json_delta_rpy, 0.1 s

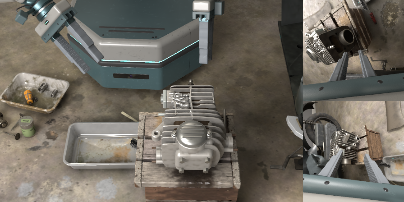R 680 -32 507, 38 66 -65, -22 -61 -76, 64. L 581 272 457, 42 3 -91, -88 25 -40, 32. Camera 1623 243 1313, -71 -9 -70, -9 100 -3

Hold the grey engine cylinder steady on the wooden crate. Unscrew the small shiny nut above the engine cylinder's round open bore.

{"right": {"position": {"x": -5.7, "y": 13.8, "z": -11.0}, "rotation": {"roll": 5.0, "pitch": -0.6, "yaw": -1.1}}, "left": {"position": {"x": 2.0, "y": -3.9, "z": -5.7}, "rotation": {"roll": 6.7, "pitch": -0.9, "yaw": -8.9}}}
